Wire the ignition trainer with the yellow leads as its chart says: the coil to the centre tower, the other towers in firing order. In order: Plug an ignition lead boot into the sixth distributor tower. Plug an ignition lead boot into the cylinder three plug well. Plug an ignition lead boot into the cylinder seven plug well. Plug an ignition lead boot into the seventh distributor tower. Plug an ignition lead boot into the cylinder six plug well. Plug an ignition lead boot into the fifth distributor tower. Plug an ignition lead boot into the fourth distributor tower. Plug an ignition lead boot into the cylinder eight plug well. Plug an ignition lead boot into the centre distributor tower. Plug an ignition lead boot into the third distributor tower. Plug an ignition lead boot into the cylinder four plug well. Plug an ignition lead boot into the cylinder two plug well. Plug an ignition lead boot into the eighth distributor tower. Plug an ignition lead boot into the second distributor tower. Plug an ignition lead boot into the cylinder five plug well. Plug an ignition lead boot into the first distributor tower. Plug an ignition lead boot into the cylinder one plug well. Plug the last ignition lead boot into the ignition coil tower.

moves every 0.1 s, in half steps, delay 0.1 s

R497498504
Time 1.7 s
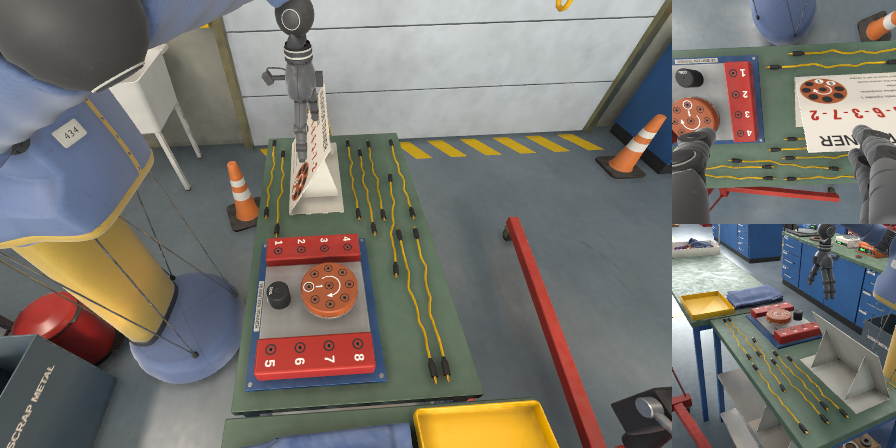C548 R483614429500600500505500600152t500408677i515590678m485590678e445519328

R496494502
R496486502e502494499
R499476503e502482499
R497466504e503472501
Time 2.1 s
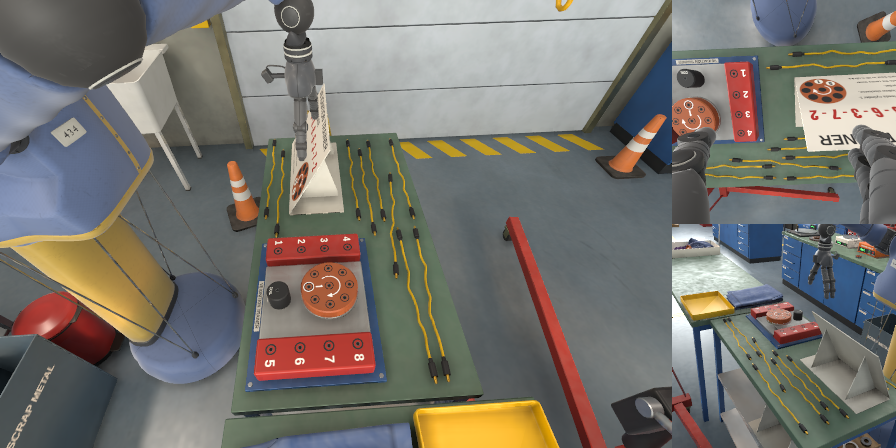C548 R483612429500600500505500600152t500408677i515590678m485590678e445518328

R496458502e502466499
R496450502e500460500
R497450504e500460500
R497456504e503462501
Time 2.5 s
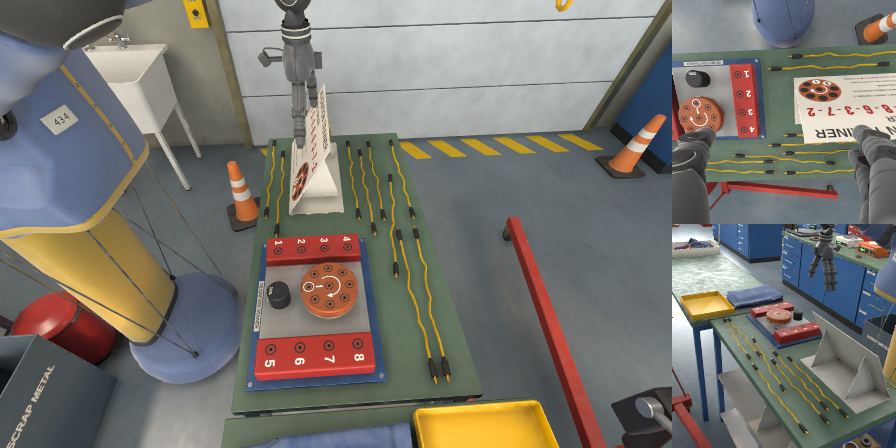C548 R483602429500600500505500600152t500408677i515590678m485590678e444510328

R499458503e502464499
R499458503e502464499
R496458502e502464499
R496456502e502464499
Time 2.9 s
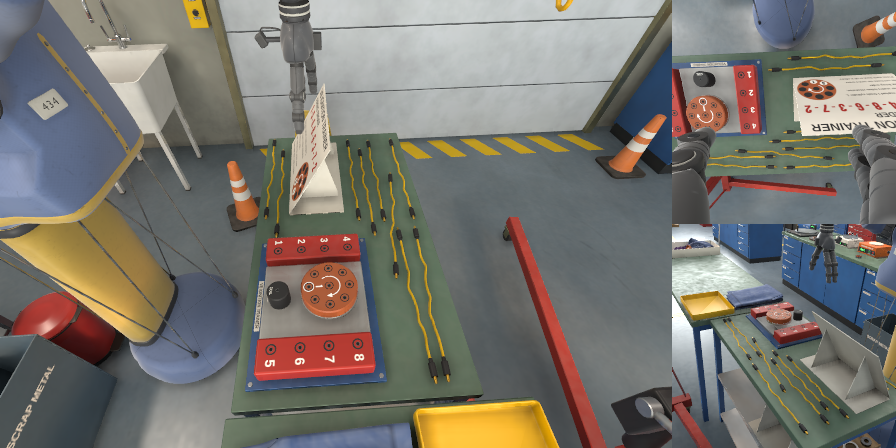C548 R483593429500600500505500600152t500408677i515590678m485590678e444500328

R497458504e502464499
R497458504e503464501
R497458504e502464499
R497460504e502466499
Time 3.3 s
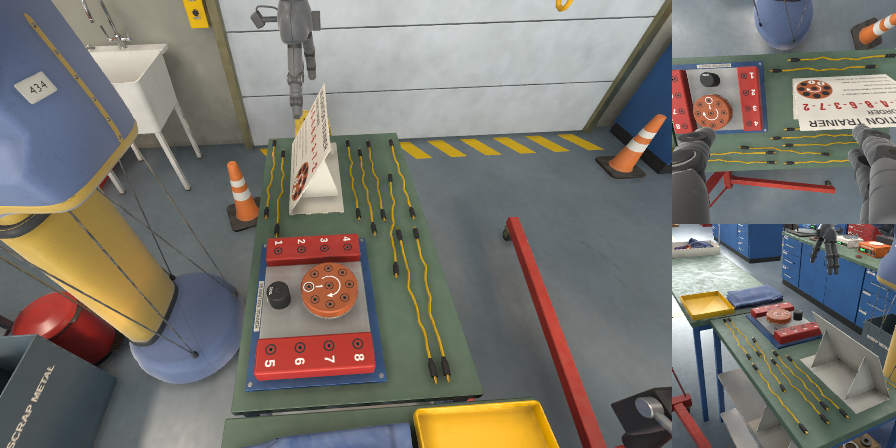C548 R483584429500600500505500600152t500408677i515590678m485590678e444491328

R496460502e502466499
R496458502e502466499
R497458504e502466499
R497460504e502466499
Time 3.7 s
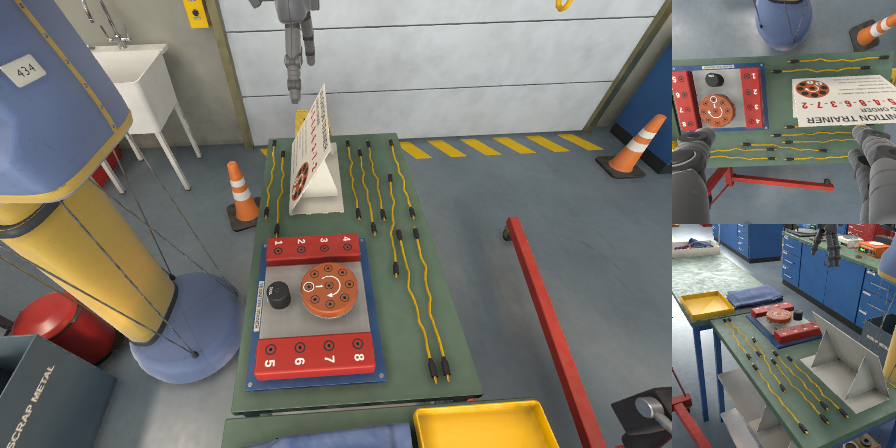C548 R483575429500600500505500600152t500408677i515590678m485590678e444483328

R497462504e502468499
R499462503e504468498
R498460501e504466498
R496462502e504466498
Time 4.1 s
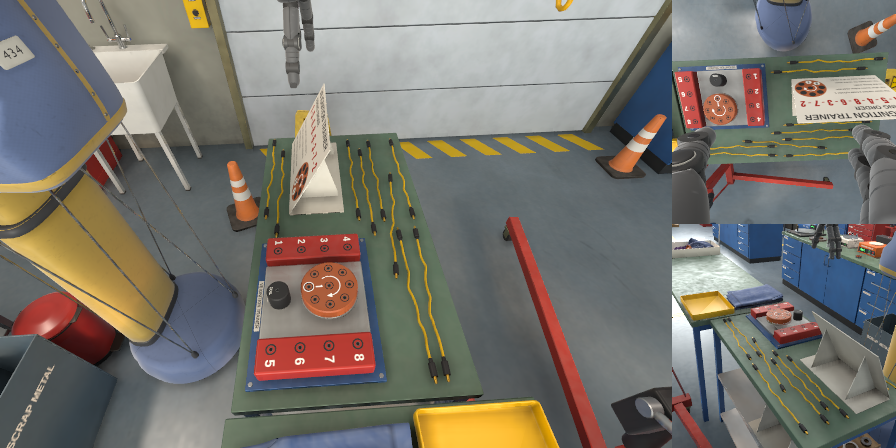C548 R483567429500600500505500600152t500408677i515590678m485590678e444474328

R496472505e504472500
R497482504e504484500
hold
hold
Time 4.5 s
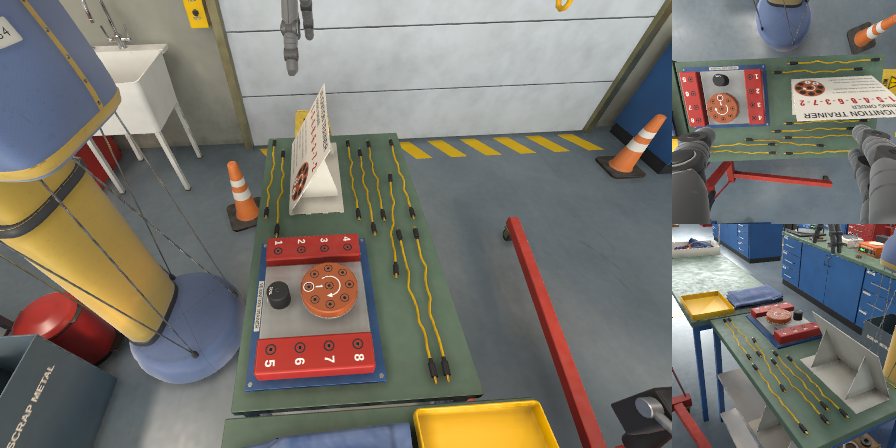C548 R483562429500600500505500600152t500408677i515590678m485590678e445468328

hold
hold
hold
R496496505 B500501500
B503507498
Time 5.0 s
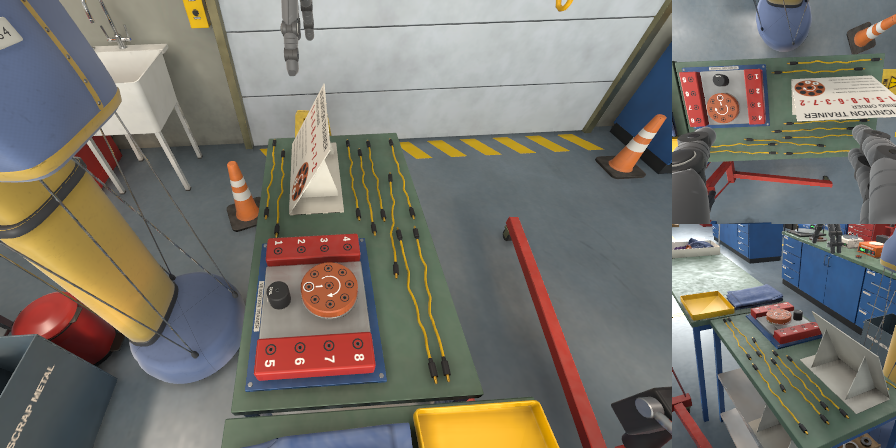C548 R483562429500600500505500600152t500408677i515590678m485590678e445468328

B509517494
B515528490
B520538486
B523545484
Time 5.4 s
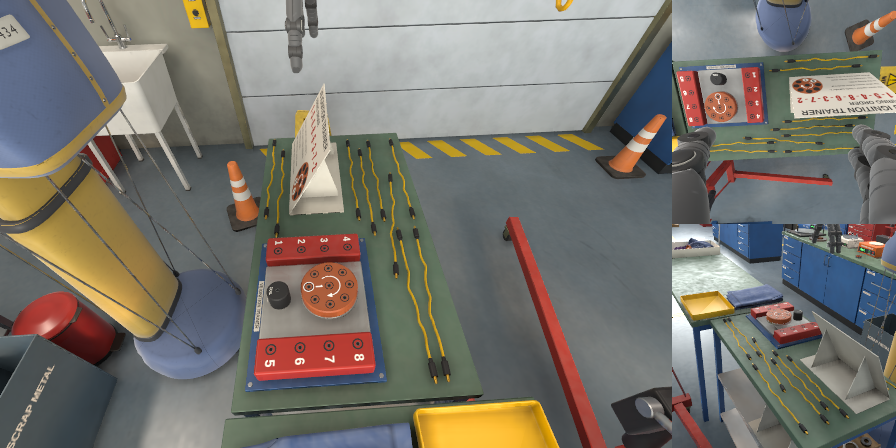C548 R487562432500600500506500600152t500408677i515590678m485590678e448468334

B526550482
B529555481
B529555481
B527553481
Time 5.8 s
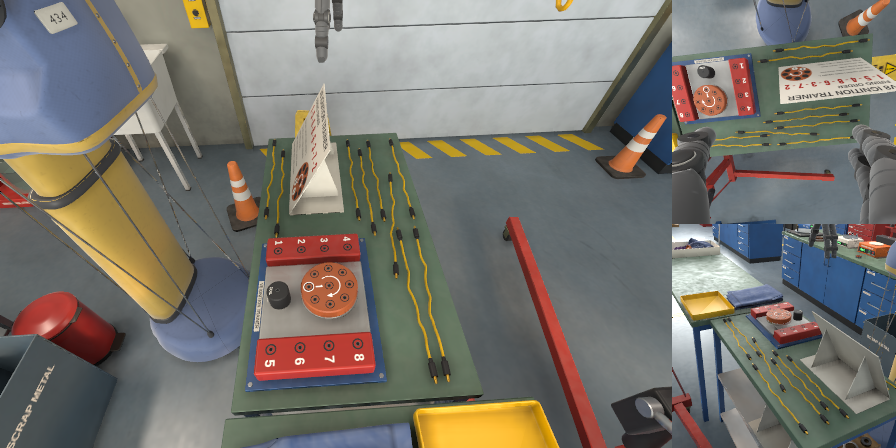C548 R500562445500600500512500599152t500408677i515590678m485590678e455468348

B525549483
B522542486
B518534489
B512524492
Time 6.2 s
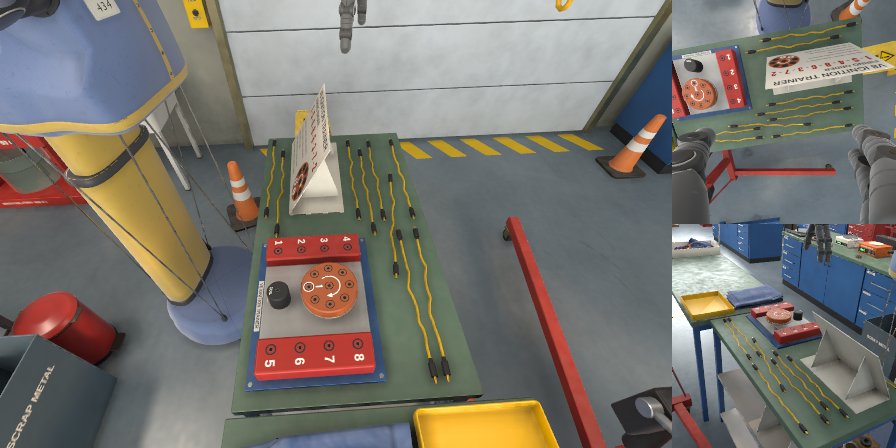C548 R513562456500600500517500599152t500408677i515590678m485590678e462468360

B506512496
hold
hold
hold
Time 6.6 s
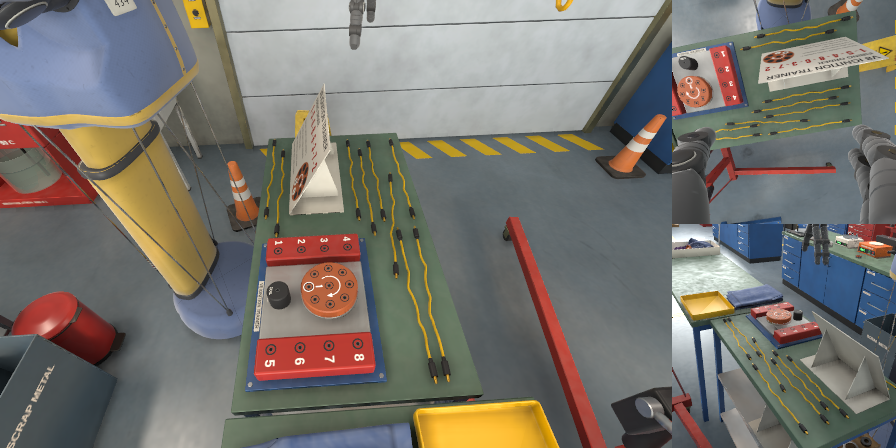C548 R517562459500600500518500598152t500408677i515590678m485590678e465467364

hold
hold
hold
hold
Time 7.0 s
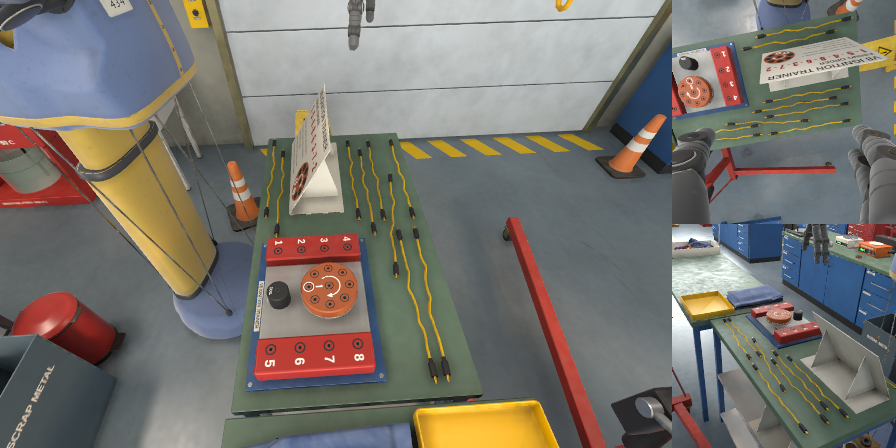C548 R517562459500600500518500598152t500408677i515590678m485590678e465468365

R496496500
hold
hold
hold
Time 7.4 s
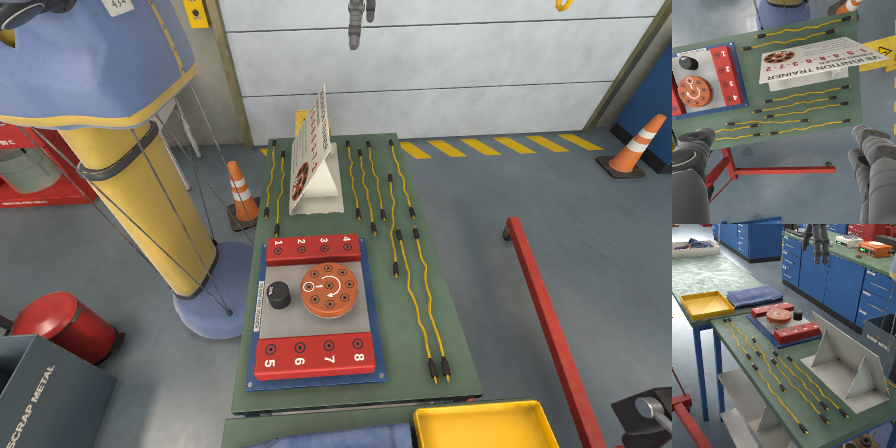C548 R517562458500600500518500598152t500408677i515590678m485590678e465468364

hold
hold
hold
hold
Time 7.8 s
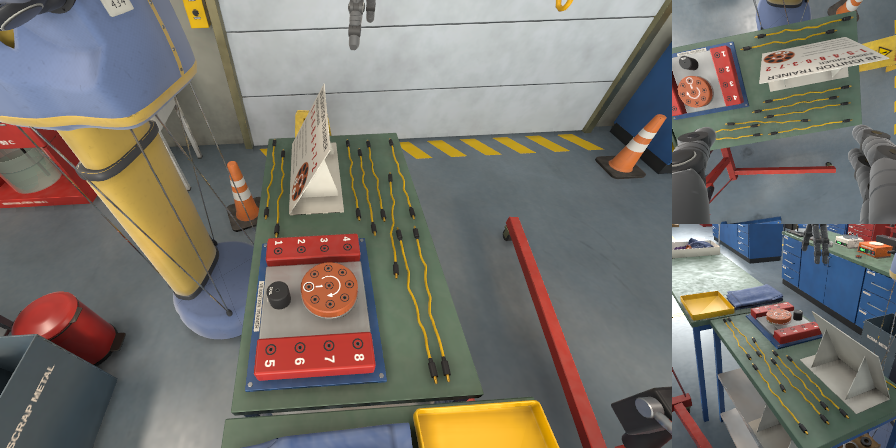C548 R517562459500600500518500598152t500408677i515590678m485590678e465468364

hold
hold
hold
Rt500501500i500499500m500499500
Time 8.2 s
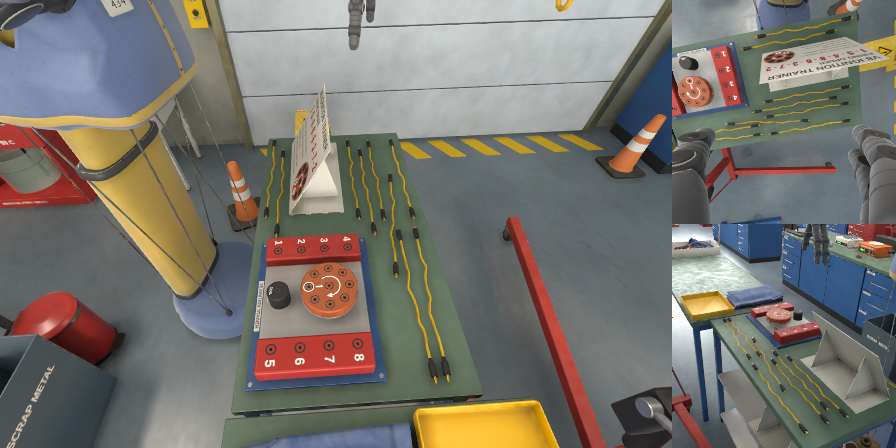C548 R517562458500600500518500598152t500408677i515590678m485590678e465468364

R500498500t500509500i500491500m500491500e496492500
R503498492499500498500t500512500i500488500m500488500e488480499
R510510472496500497500t500511500i500489500m500489500e479470495
R517528451495500496500t500509499i500490499m500490499e471458492
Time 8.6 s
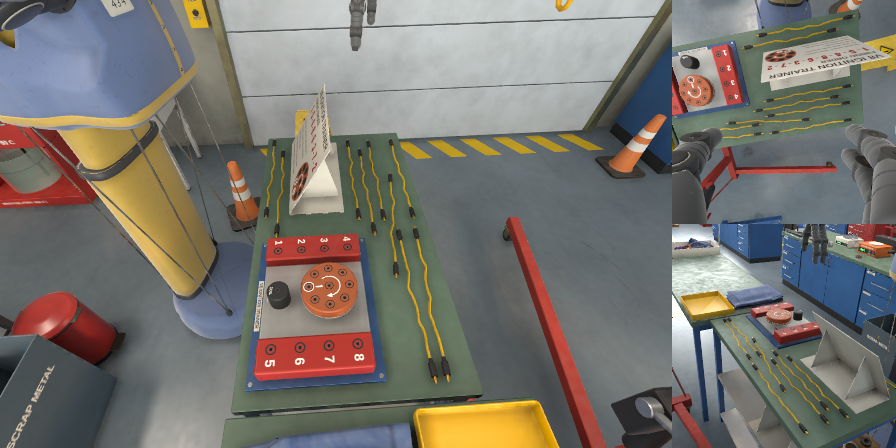C548 R518562457501600499518501598139t500418677i515580679m485580679e464465364

R525550431493498495500t500507500i500489500m500489500e464446496
R527564416492498493500t500506500i500489500m500489500e471458497
R527572408489498492500t500506500i500488500m500488500e488498481
R527576405488496495500t500507500i500489500m500489500e502528470
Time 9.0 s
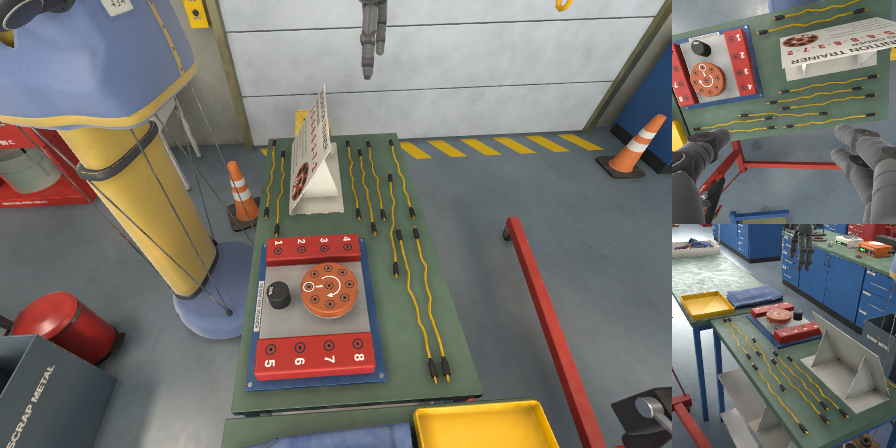C548 R524575440504600493518506598118t500427677i515568678m485568678e457454364

R526582401488496495500t500507500i500489500m500489500e509540469
R521582401487496496500t500508500i500489500m500489500e511552461
R515582402486496498500t500508500i500488500m500488500e516562460
R514580405487496500500t500509500i500488497m500488497e514554470
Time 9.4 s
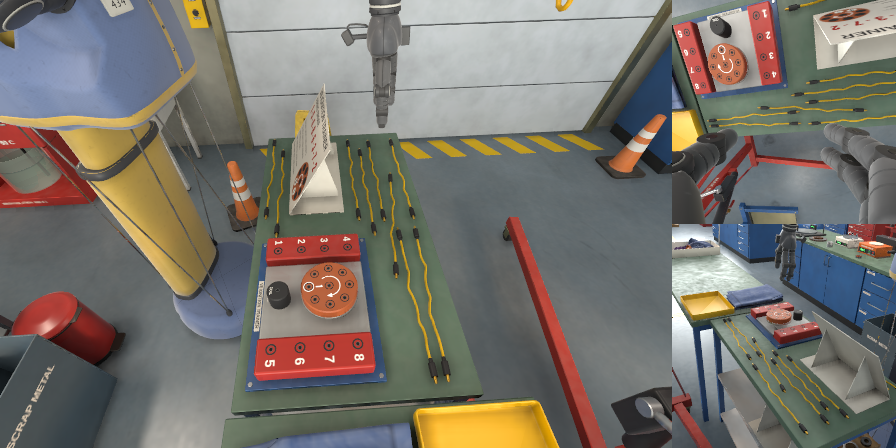C548 R530593417506599485515514598096t500435677i515554678m485554678e458462357

R515578407487494500500t500509499i500488491m500488491e513548477
R514578405488494502500t500509499i500488485m500488485e514550479
R516580404488494504500t500509500i500488485m500488485e516552483
R521580401489496505500t500511494i500489490m500489490e517556485
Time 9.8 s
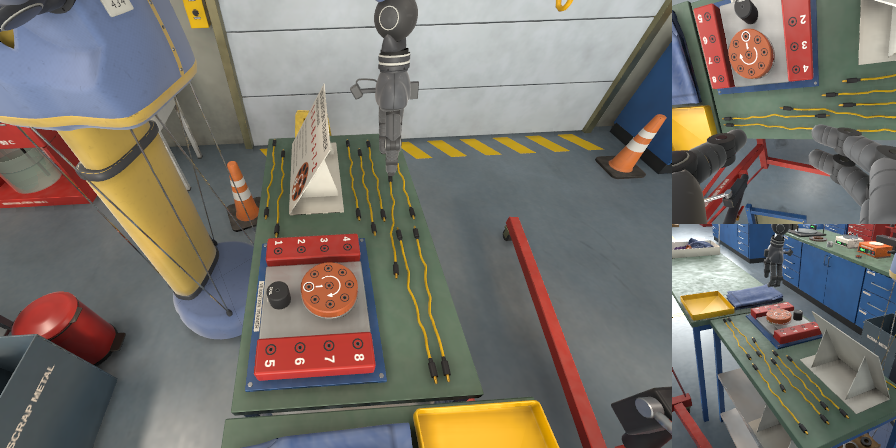C548 R534611395505597477510523597069t500446676i515538667m485538667e460472351

R524578402492496506500t500512489i500490495m500490495e518570477
R526576401494496505500t500512486i500491499m500491499e513588464
R525576400495498507500t500513487i500495500m500495500
R527576399496498506500t500510492i500497500m500497500
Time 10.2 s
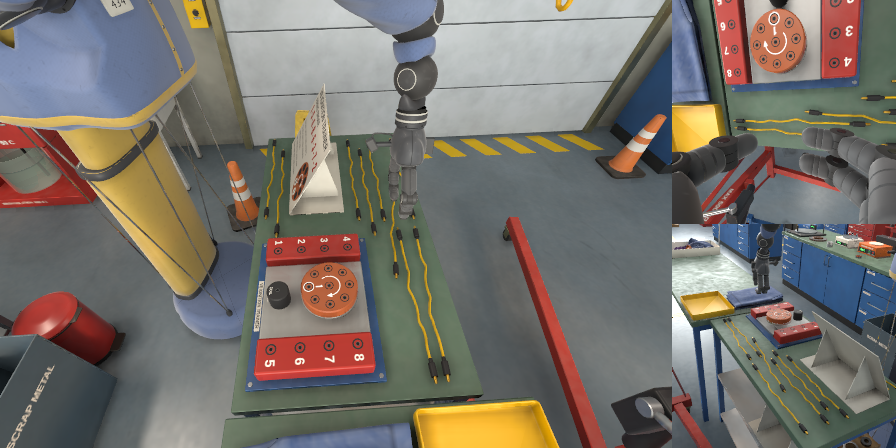C548 R540629372500596472506528596042t500461664i515526660m485526660e463486345

R532572400498498505500t500508496e508592471
R534574399500498504500t500505499
R534574395501498502500t500505500e501600472
R534570399500496500500e500596478
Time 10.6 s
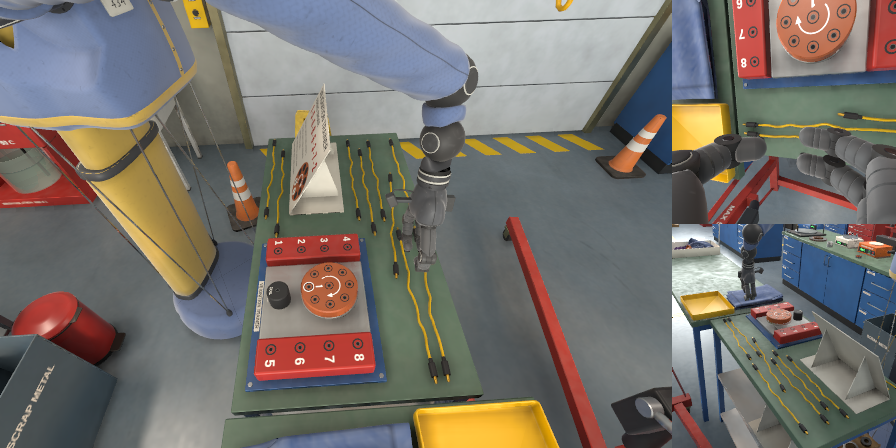C548 R547646349495596472503528596031t500471658i515525660m485525660e465504340

R529574399499496498500e502594486
R528576402498496496500e500596487
R525580404497494495500e500602491
R521582410496494493500e495600496
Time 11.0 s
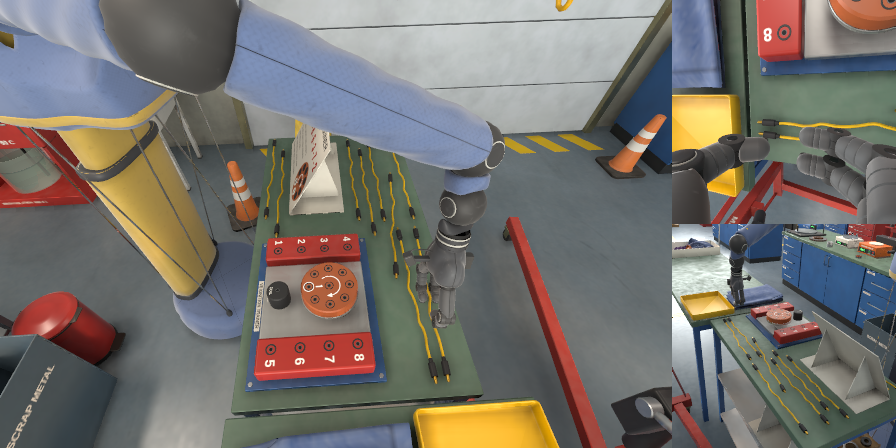C548 R555663326495596473501527596028t500474658i515525660m485525660e465523336

R513578424495494494500e494592501
R510568441495494494500
R504556464495496494500
R502548483
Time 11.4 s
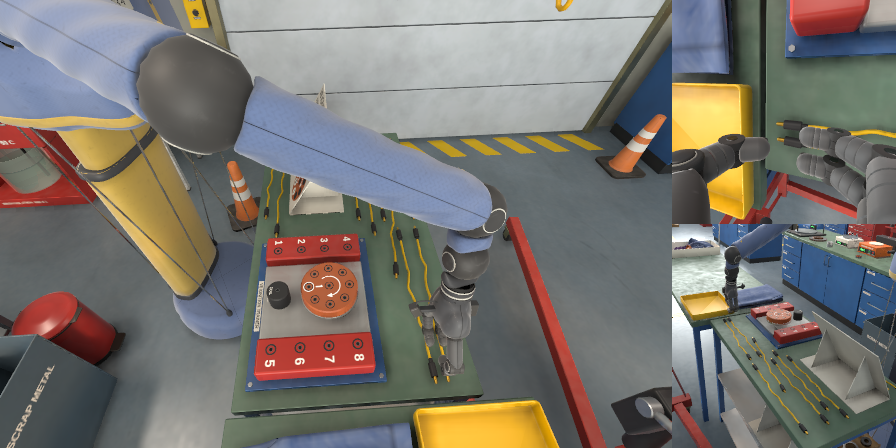C548 R558680310499595470497530595028t500474658i515525660m485525660e464540336

R501530497498498496500
R499514503
hold
hold
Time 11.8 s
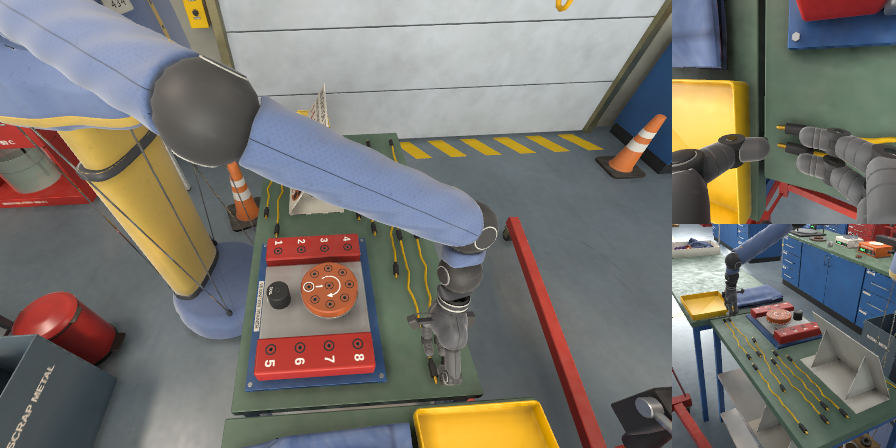C548 R559686308500595469497531595028t500474658i515525660m485525660e464546337

hold
hold
hold
R496494506
hold
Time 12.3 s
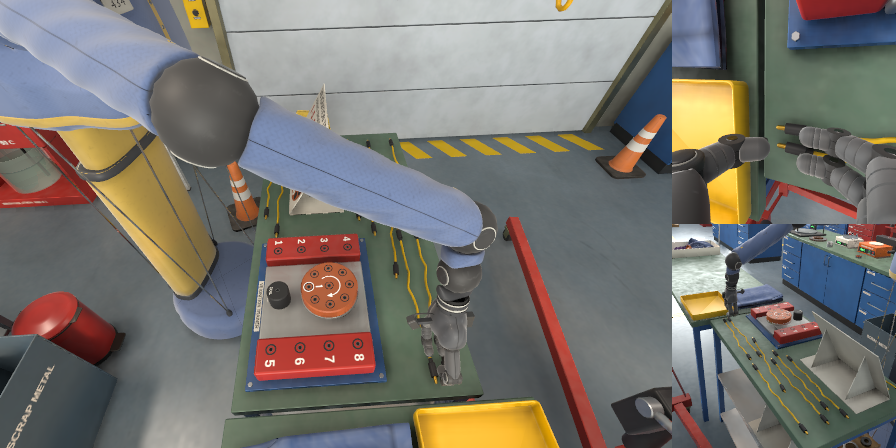C548 R559686309501595469497531595028t500474658i515525660m485525660e464547337

R496494505
hold
R497496504
hold
R499504503
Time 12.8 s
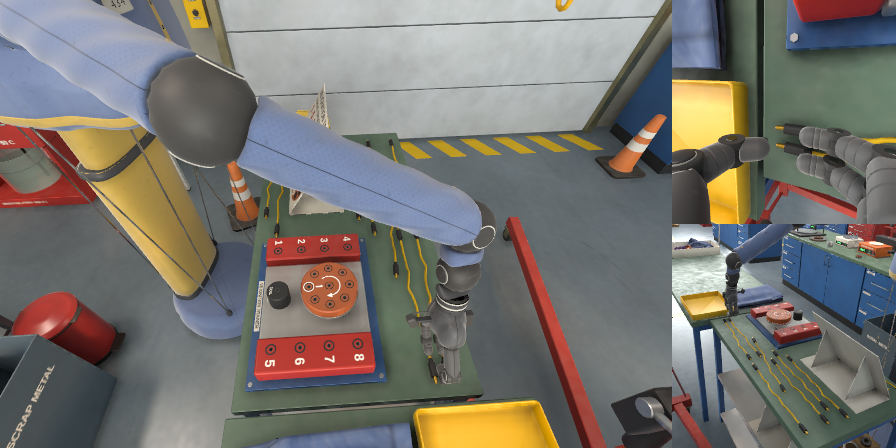C548 R558686309501595469497531595028t500474658i515525660m485525660e464546337

R499516503500498500500
R498526505500496500500
R498534505499494498500
R497534504
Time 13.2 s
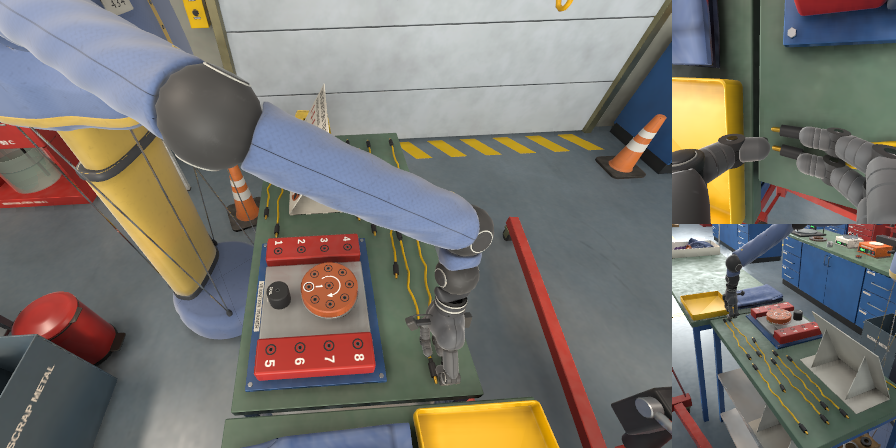C548 R559690310501595469495531595028t500474658i515525660m485525660e465549338

R496526502
R499516503
R497512504
R493506504
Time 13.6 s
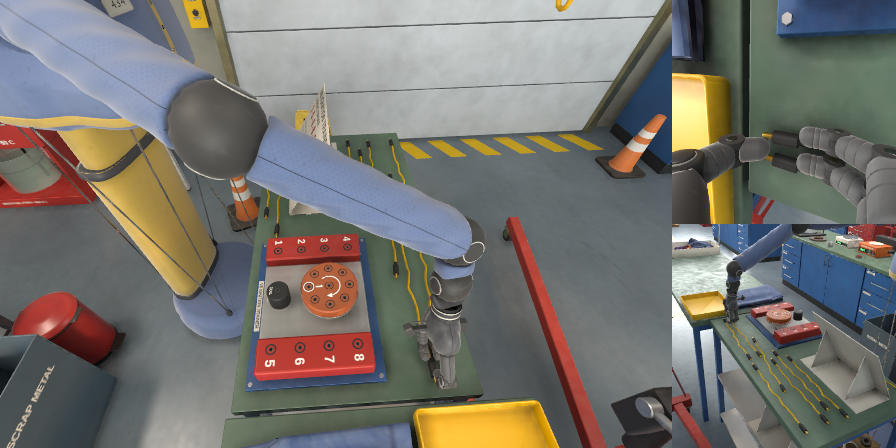C548 R559697309502595469494531595028t500474658i515525660m485525660e465554340

R485500501
R474496502
R464496500
R463496499
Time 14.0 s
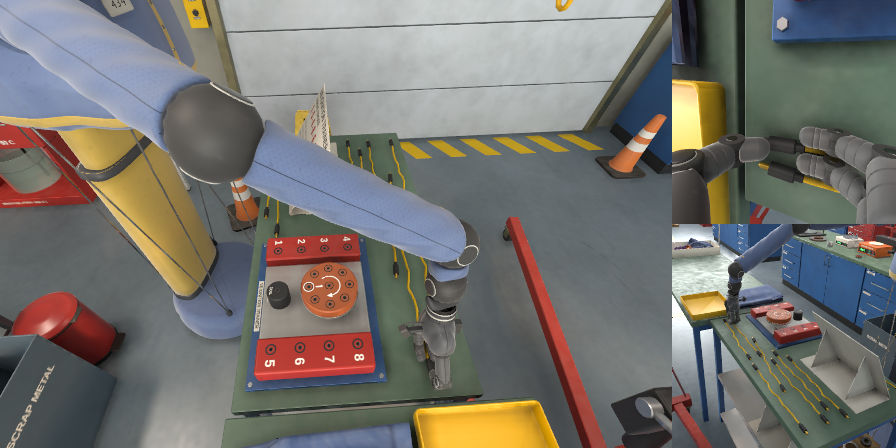C548 R556698310502595469494531595028t500474658i515525660m485524660e463554337

R470496499e486516482
R482490500e490516489
R490482503
R496464502499490503500
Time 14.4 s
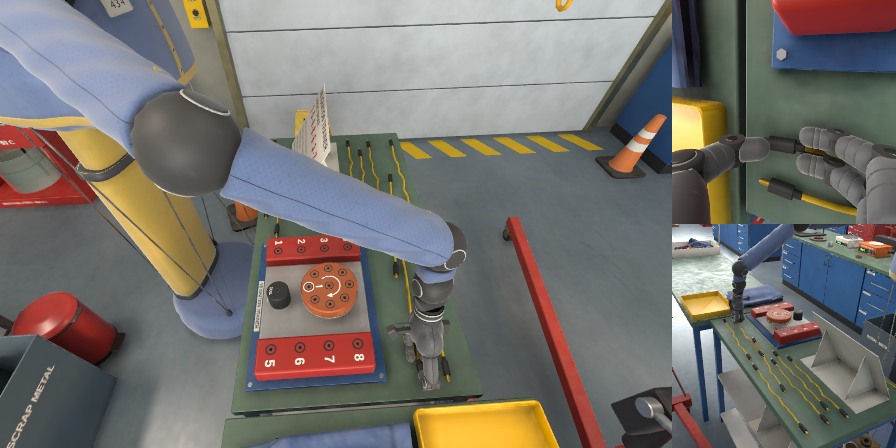C548 R550698309503595469494531595028t500474658i515525660m485524660e458553331

R497448504499472507500e490480485
R496446502500446513500e487478480
R496462500501420520500e490470485
R499476503497406524500e509464504
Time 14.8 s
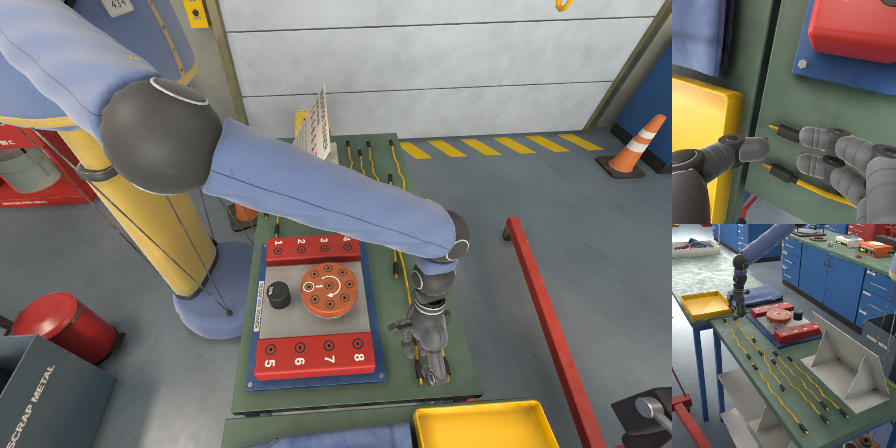C548 R550689309504595469471530591028t500474658i515525660m485524660e455546325

R499484503493398530500
R504492507491400534500
R505500509485404537500
R504512507483418536500
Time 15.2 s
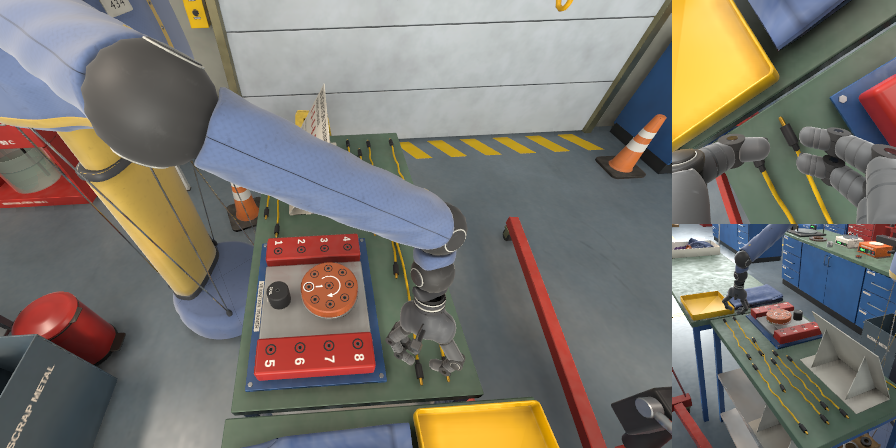C548 R550686309506595470412519543028t500474658i515525660m485524660e458537328

R505522504484440526500e537536551
R499524503490464516500e512552523
R496518500495484507500e503550510
R496510502
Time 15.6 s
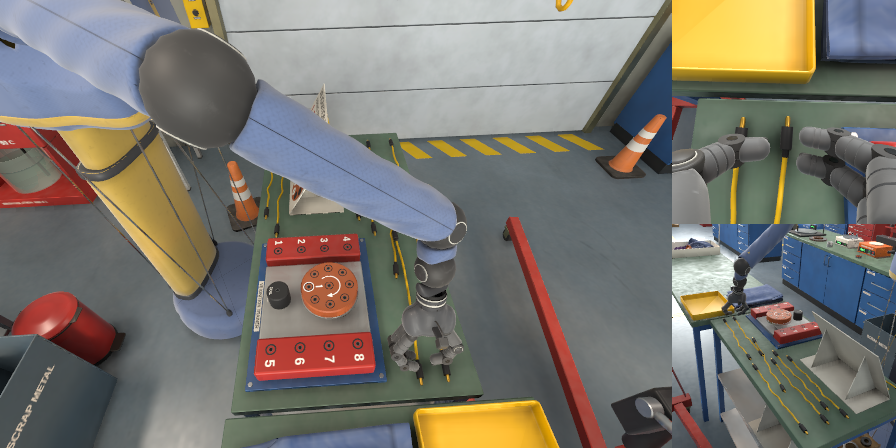C548 R551691310502592462400501495028t500474658i515525660m485524660e464541336

hold
hold
hold
hold
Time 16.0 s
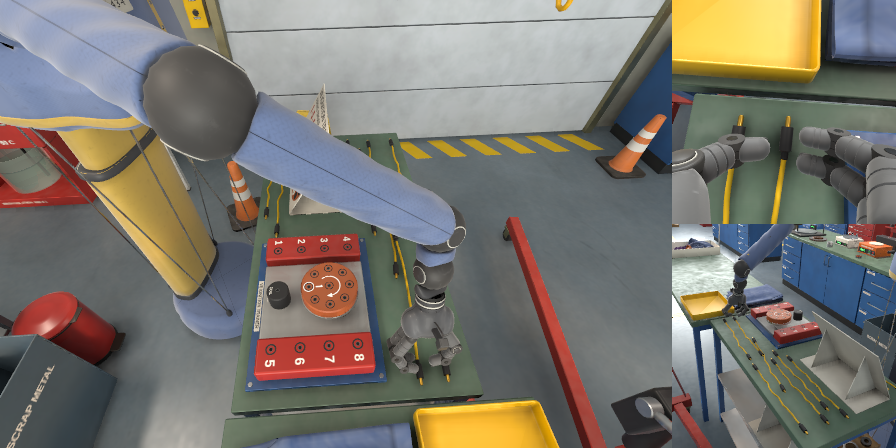C548 R551692310503592461400500493028t500474658i515525660m485524660e464543336

R496516502499508494500t500504500i500495500m500495500e493538499
R494534501499514489500e482558491
R494536501500510491500i500495500m500495500e487558496
R496522502t500503500i500495500m500495500e498540505
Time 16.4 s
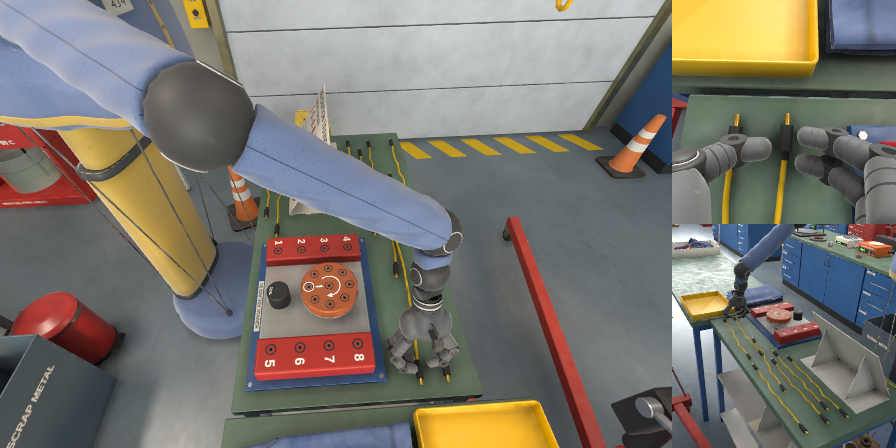C548 R551696310504592461400504499022t500476659i515522660m485521660e462549335

R496508502t500503500i500495500m500495500e502526508
Rt500503500i500495500
R499500503t500504500i500495500m500496501
Rt500504500i500495500m500496501
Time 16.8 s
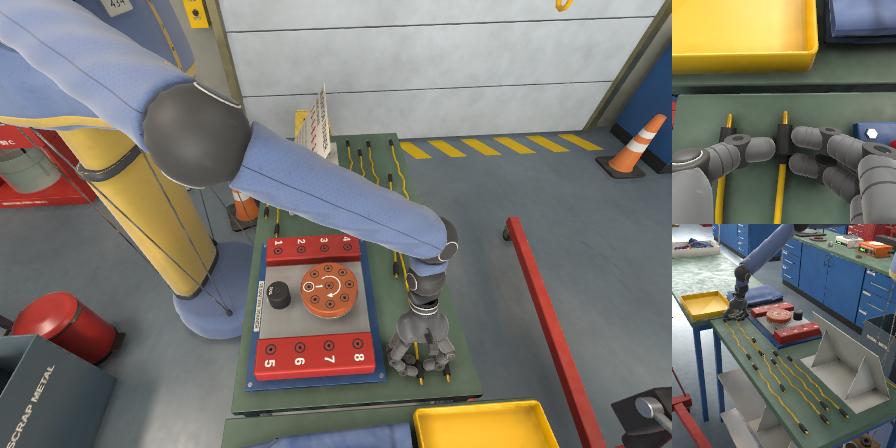C548 R551700310505592461400505500014t500480659i515516660m485516659e461552334

Rt500504500i500499500m500496501
Rt500499500i500501500m500500501
Rt500506496i500494497m500496498
R498490501t500512492i500489494m500491495
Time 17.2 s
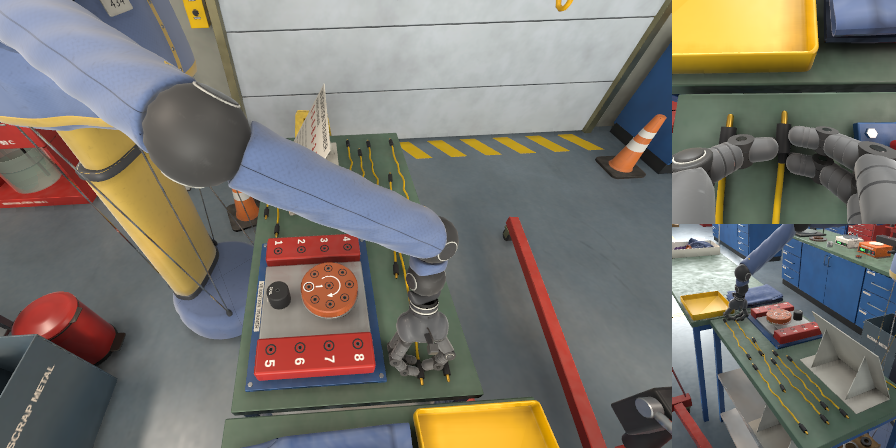C548 R551700310505592461400505500009t500482659i515514661m485514660e461552334

R497476504502500499500t500517489i500485492m500487493e489504488
R496448506511504490500t500516490i500486492m500488493e460488449
R493424508519508481500t500514492i500487494m500489495
R488418515529510474500
